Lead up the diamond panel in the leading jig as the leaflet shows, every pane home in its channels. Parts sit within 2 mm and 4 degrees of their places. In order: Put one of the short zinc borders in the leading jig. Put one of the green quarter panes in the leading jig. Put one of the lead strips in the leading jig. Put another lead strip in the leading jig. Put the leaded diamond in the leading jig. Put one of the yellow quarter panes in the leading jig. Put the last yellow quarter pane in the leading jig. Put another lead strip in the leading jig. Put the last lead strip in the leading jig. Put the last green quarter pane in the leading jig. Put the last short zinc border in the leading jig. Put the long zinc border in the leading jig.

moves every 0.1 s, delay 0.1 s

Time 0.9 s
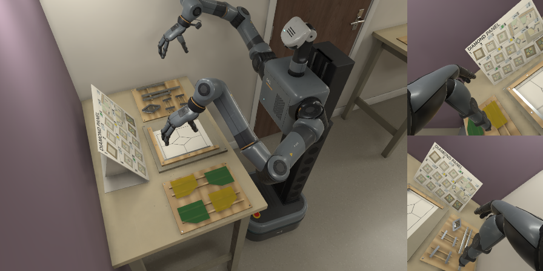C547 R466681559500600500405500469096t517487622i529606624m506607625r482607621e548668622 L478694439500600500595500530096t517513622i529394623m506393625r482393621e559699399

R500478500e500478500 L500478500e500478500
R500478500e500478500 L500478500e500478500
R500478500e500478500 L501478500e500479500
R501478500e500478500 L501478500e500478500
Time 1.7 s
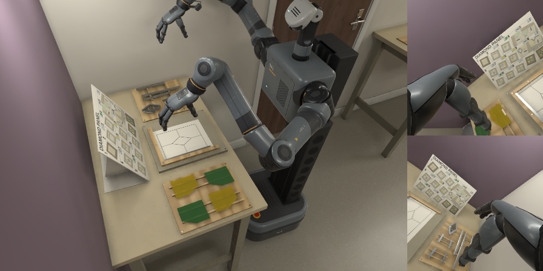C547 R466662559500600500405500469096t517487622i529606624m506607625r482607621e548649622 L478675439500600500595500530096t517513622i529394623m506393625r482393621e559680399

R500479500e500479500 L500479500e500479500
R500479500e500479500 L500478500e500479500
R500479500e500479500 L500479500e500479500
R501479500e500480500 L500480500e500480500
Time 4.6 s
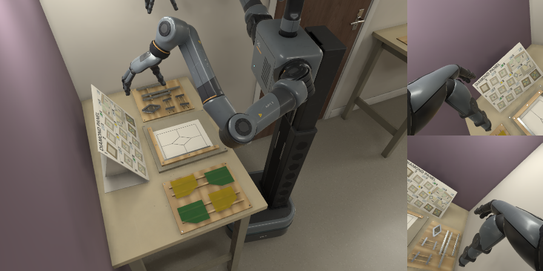C547 R456637573499600500401499483096t517487622i529606623m506607625r482607621e544626625 L451650453499600500599501517096t517513622i529394623m506393625r482393621e523655402

hold
hold
hold
hold
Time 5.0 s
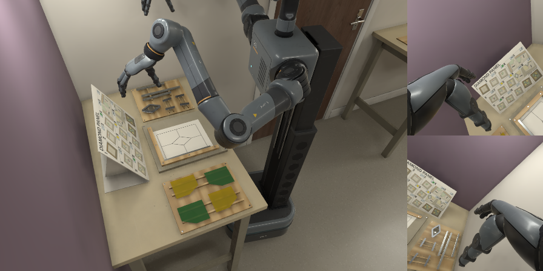C547 R452639573500600500401500483096t517487622i529606623m506607625r482607621e543626625 L447652453501600500599499517096t517513622i529394623m506393625r482393621e523655402

hold
L497502500r501508501
Lr503537497
Lr505563472
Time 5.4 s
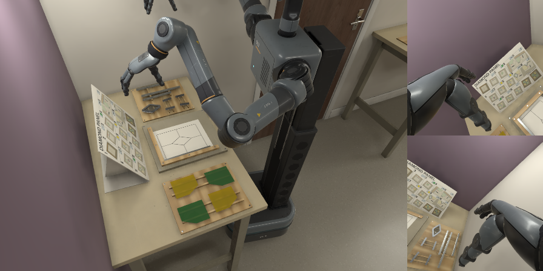C547 R453638574500600500401500483096t517487622i529606623m506607625r482607621e544626625 L448652453500600500599500517096t517513622i529394623m506393625r482398622e523656402

Lr504556453
R503499500 Lr502530451
Lr500506471
hold
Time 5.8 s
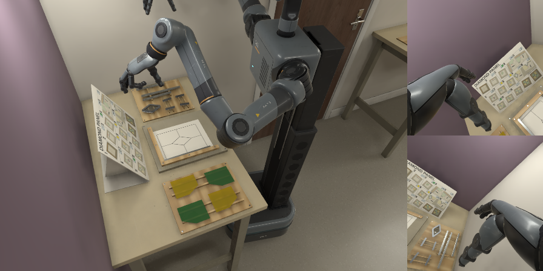C547 R454638573500600500401500483096t517487622i529606623m506607625r482607621e543626625 L448651453500600500599500517096t517513622i529394623m506393625r487460574e523655402

Lr500499496
L498501500r500500498
L498504498501498500500
L496510495502496500500e499511503
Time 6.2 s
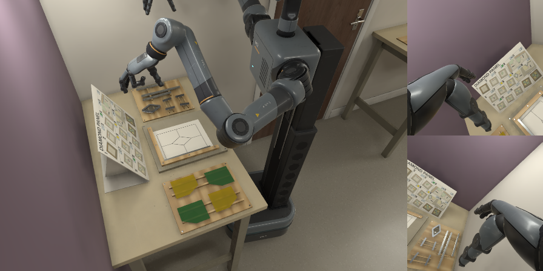C547 R453639574500600500401500483096t517487622i529606623m506607625r482607621e543626625 L447652453500600500599500517096t517513622i529394623m506393625r487460567e523656402

L492519492503493500500e499522506
L489528488504490500500e500532509
L487538483506486499500e503539511
L489548479507482498500e507546514
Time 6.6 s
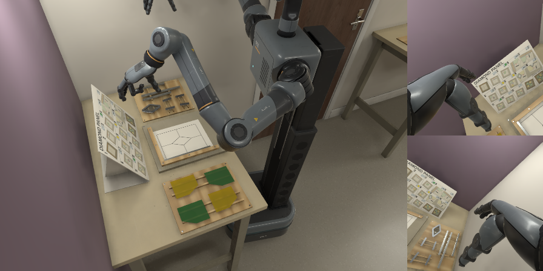C547 R453638574500600500401500483096t517487622i529606623m506607625r482607621e543626625 L444661449500600506596498529096t517513622i529394623m506393625r487460567e523668405

L493557474506479498500e511552518
L500567470506476496500e517555521
L508575466505473494500e524556525
L517580461504469493500e529555529
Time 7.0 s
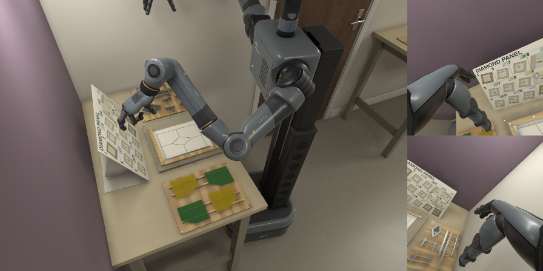C547 R453638574500600500401500483096t517487622i529606623m506607625r482607621e543626625 L441687437502599516581489558096t517513622i529394623m506393625r487460567e531691414

L525575455502465494500e532549530
L534566450499461495500e532542530
L541556448496460495500e530534530
L548551450494461494500e528528529
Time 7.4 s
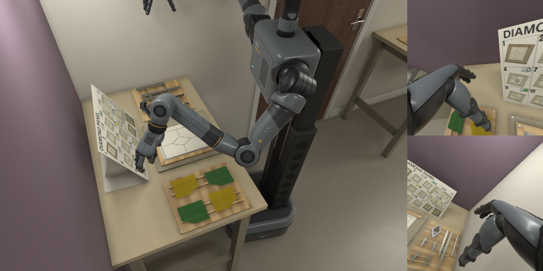C547 R453638574500600500401500483096t517487622i529606623m506607625r482607621e543626625 L453717417500598520539482590096t517513622i529394623m506393625r487460567e544710427

L552545456492464493500e526521527
L554540463491468492500e525517525
L552533471491472492500e521513522
L548528478492477492500e518511519
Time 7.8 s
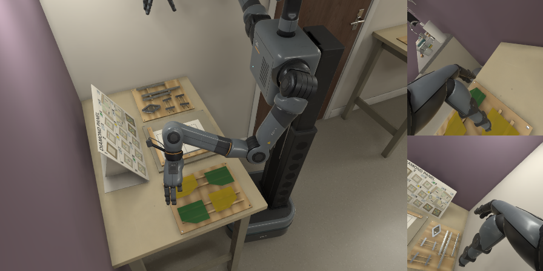C547 R453638573500600500401500483096t517487622i529606623m506607625r482607621e543626625 L475736398502599510489490599096t517513622i529394623m506393625r487460567e555718438

L540521485493482493500e514507515
L529514490494487494500e510504510
L517507495496493496500e505502505
L507503498
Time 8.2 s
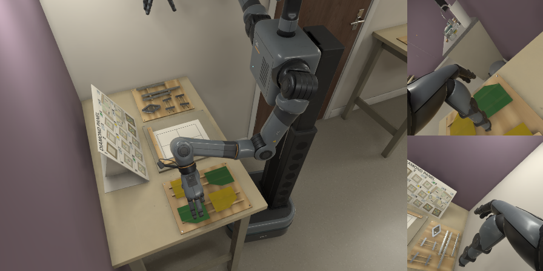C547 R453638574500600500401500483096t517487622i529606623m506607625r482607621e543626625 L491744392510599502465501594096t517513622i529394623m506393625r487460567e560720442

hold
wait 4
Rr500499500
Rr502482501
Rr504452490
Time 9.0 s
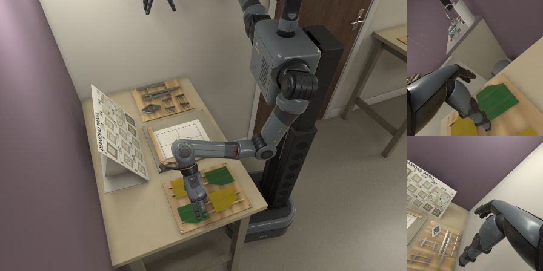C547 R453638574500600500401500483096t517487622i529606623m506607625r482606621e543626625 L492745391511599502464502593096t517513622i529394623m506393625r487460567e560720442

Rr505437462 L500500500
Rr503455450
Rr501481461
Rr500497479
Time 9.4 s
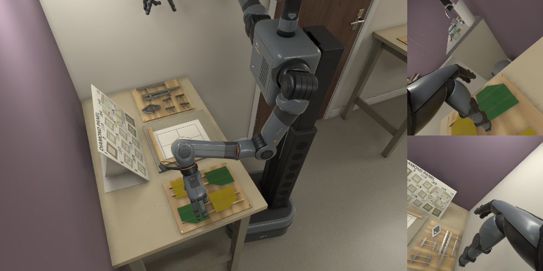C547 R453638574500600500401500483096t517487622i529606623m506607625r487541580e543626625 L492745391511599502464502593096t517513622i529394623m506393625r487460567e560720442

Rr500499491
hold
R499501499499500500500
R497503497496501500500
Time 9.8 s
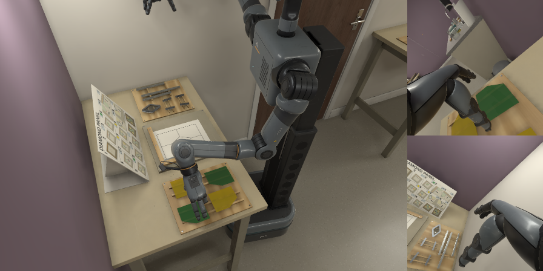C547 R453638573500600500401500483096t517487622i529606623m506607625r487540567e543626625 L492745391511599502464502593096t517513622i529394623m506393625r487460567e560720442

R494506495492503500500
R490510493488505501500
R487513490484507501500
R485516487479509500500
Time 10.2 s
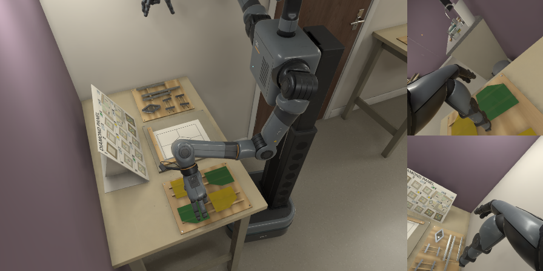C547 R450642570499599486401497489096t517487622i529606623m506607625r487540567e543630626 L492745391511599502464502593096t517513622i529394623m506393625r487460567e560720442

R483518484474511499500
R480519482469513498500
R478520481464515497500
R478519481460516495500
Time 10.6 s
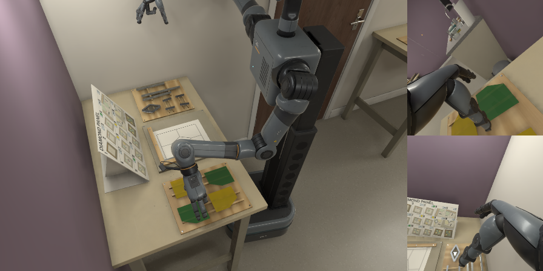C547 R442649562495586449400498507096t517487622i529606623m506607625r487540567e541642628 L492745391511599502464502593096t517513622i529394623m506393625r487460567e560720442

R478518482456518493500e499541502
R478517484453520491500e501540500
R479517488448521488500e503543498
R480517493444521486500
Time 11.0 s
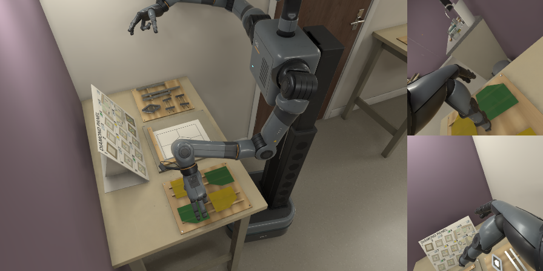C547 R432655554481538409407522528096t517487622i529606623m506607625r487540567e541659628 L492745391511599502464502593096t517513622i529394623m506393625r487460567e560720442

R481521500441522484500
R483525507438522482500
R487530512436522481500
R492538516435522480500
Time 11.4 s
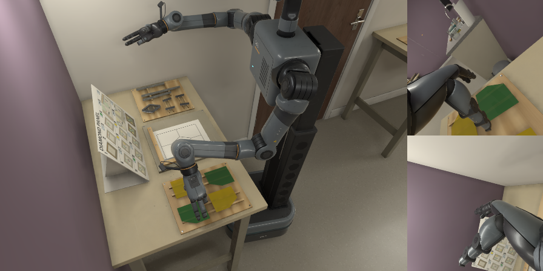C547 R423662555452463421426566515096t517487622i529606623m506607625r487540567e544682623 L492745391511599502464502593096t517513622i529394623m506393625r487460567e560720442

R497546520434523480500e516546477
R504553521436524482500e517542474
R511559521439525485500e517538472
R518562519445526488500e517534471
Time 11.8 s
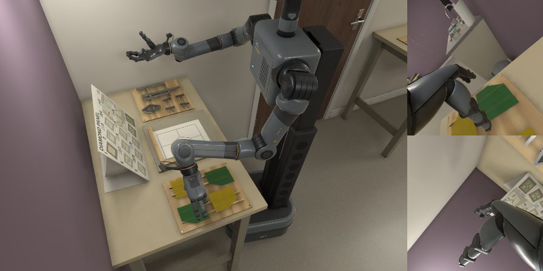C547 R422681567422438497442574465096t517487622i529606623m506607625r487540567e551700612 L492745391511599502464502593096t517513622i529394623m506393625r487460567e560720442

R523562516445528490500e515532468
R525558515443530492500e512529465
R524552514440532494500e506526464
R516542514439532498500e497522464
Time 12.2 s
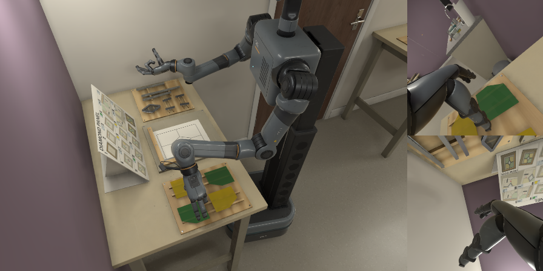C547 R432709576431478569429539442096t517487622i529606623m506607625r487540567e557713597 L492745391511599502464502593096t517513622i529394623m506393625r487460567e560720442

R505529512441531502500e488517467
R498522509443531504500e483512469
R496519503447529504500e482509471
R496517495451527504500e483507472
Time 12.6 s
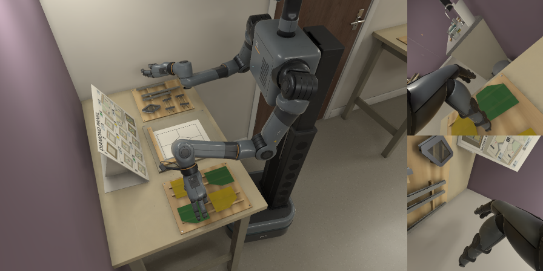C547 R435724581468547582406493467096t517487622i529606623m506607625r487540567e551718584 L492745391511599502464502593096t517513622i529394623m506393625r487460567e560720442

R498515488456526503500e484505474
R499514484460524501500e485503476
R500512482465522500500e488502479
R500509481470519499500e489502481
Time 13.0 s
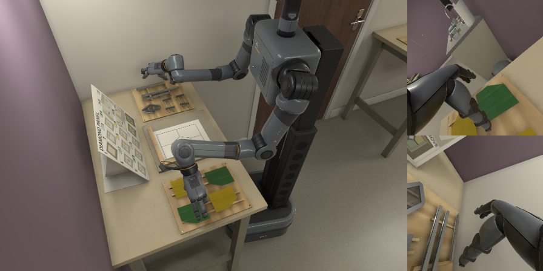C547 R435733574490589545403482514096t517487622i529606623m506607625r487540567e544720574 L492745391511599502464502593096t517513622i529394623m506393625r487460567e560720442

R501507482474517499500e491501484
R501505483478514499500e493500486
R501504485483511498500e494500489
R501503488488508498500e495500491
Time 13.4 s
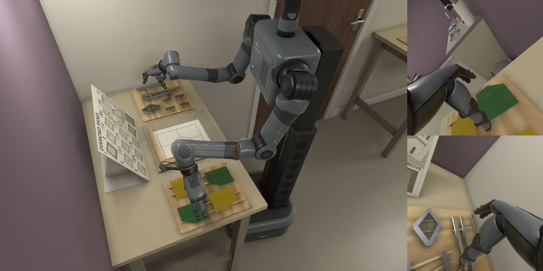C547 R436736565498599511409494541096t517487622i529606623m506607625r487540567e541720568 L492745391511599502464502593096t517513622i529394623m506393625r487460567e560720442

R500502493492506499500e497500494
R500500496496503499500e498499498
hold
R500500500500500500500
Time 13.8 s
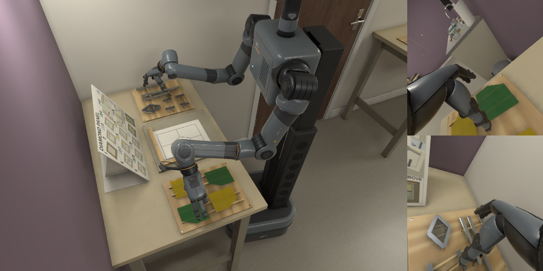C547 R436736562500600500412500548096t517487622i529606623m506607625r487540567e540720566 L492745391511599502464502593096t517513622i529394623m506393625r487460567e560720442

hold
hold
R498501505501503501500t500504501i500496501m500496500
R496502512501507502500t500510502i499491501m500490500e499499509
R492505521502512504500t500511501i499489501m500488500e496497515
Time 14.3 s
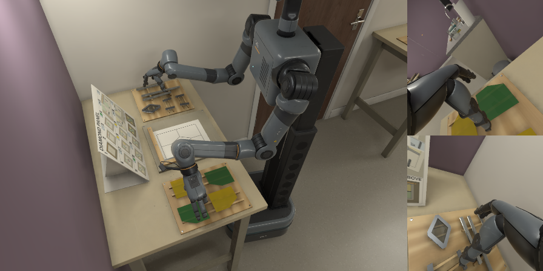C547 R435737563499600501414499551096t517489623i529603624m506605625r487540567e540720568 L492745391511599502464502593096t517513622i529394623m506393625r487460567e560720442

R488508530503518505500t500511501i499488500m500488500e494497510
R484511539505523506500t500512500i499488500m500488500e489496503
R482513543506526506500t500512500i499488500m500488500e485494500
R482515542507526506500t500512500i499488500m500488500
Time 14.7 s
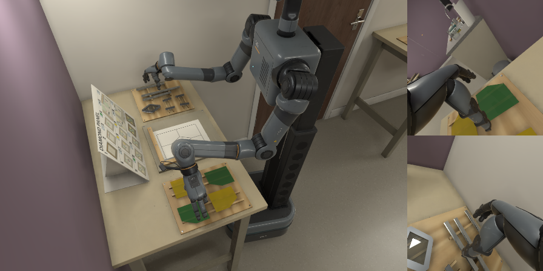C547 R430741578493599508432490573068t517504624i527588625m506589625r487540567e535718570 L492745391511599502464502593096t517513622i529394623m506393625r487460567e560720442

R484515538507523505500t500511500i499488500m500488500
R488515529506518504500t500511500i499488500m500488500
R491514521505513503500t500509500i499490500m500488500
R496511511503507501500t500509500i499494500m500495500
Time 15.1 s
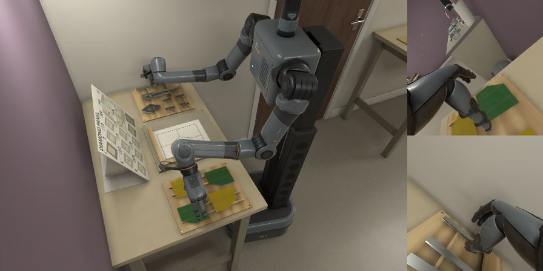C547 R423747593491598519458479588040t517517624i526573625m506574625r487540567e527714570 L492745391511599502464502593096t517513622i529394623m506393625r487460567e560720442

R499508504t500502500i500497500m500496500
R501505501t500503500m500498500
R501502500t500502499i500498499
Rt500511498i500494499m500495499r500500498
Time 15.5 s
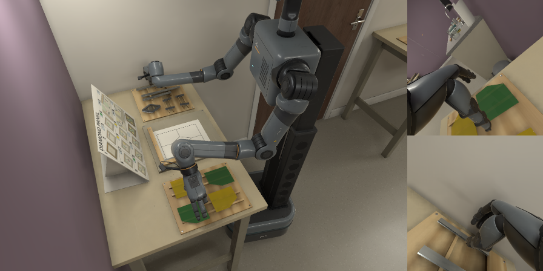C547 R423750595492597521462477590030t517522624i526569625m506569625r487540567e527714569 L492745391511599502464502593096t517513622i529394623m506393625r487460567e560720442

Rt500502500i500499500m500499500r500501500
Rt500507499i500497500m500496499r500500499
Rt500497501i500503501m500502501r500500501
Rm500502500
R500500499i500503500
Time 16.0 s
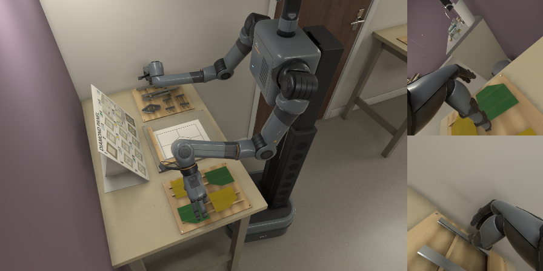C547 R423750595492597521462477590021t517528623i525566625m506566624r487540566e527714569 L492745391511599502464502593096t517513622i529394623m506393625r487460567e560720442

hold
hold
hold
R500505500t500499500
R500511501
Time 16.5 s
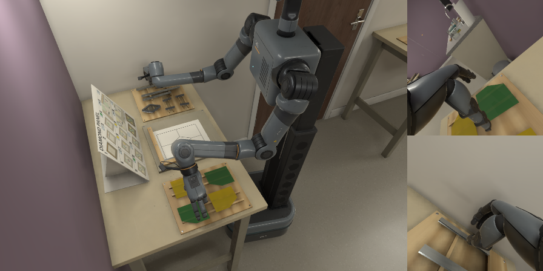C547 R423750594492597521462477590025t517526624i525568624m506568624r487540566e527714569 L492745391511599502464502593096t517513622i529394623m506393625r487460567e560720442

R500516501
R500518501
R500514500
R500508500
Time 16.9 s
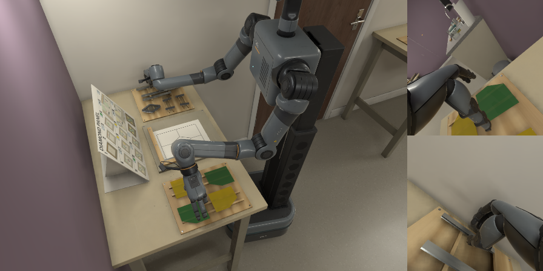C547 R423757595492597521462477590026t517525624i525568624m506568624r487540566e527714569 L492745391511599502464502593096t517513622i529394623m506393625r487460567e560720442

R500504500
hold
hold
Rt500505500i500496500m500496500
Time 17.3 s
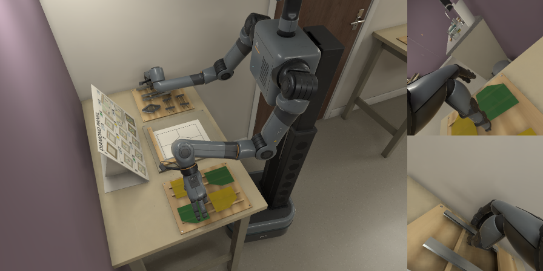C547 R423759595492597521462477590026t517525624i525568624m506568624r487540566e527714569 L492745391511599502464502593096t517513622i529394623m506393625r487460567e560720442

hold
Ri500496500m500496500
Rt500504500i500496500m500495500
Rt500504500i500496500
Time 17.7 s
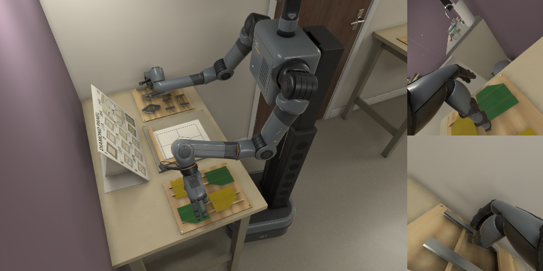C547 R423759595492597521462477590016t517530624i525564625m506563624r487540566e527714569 L492745391511599502464502593096t517513622i529394623m506393625r487460567e560720442

Rt500504500i500496500m500495500
Rt500504500i500495500m500495500
Rt500504500i500495500m500495500
Rt500501500i500499500m500499500
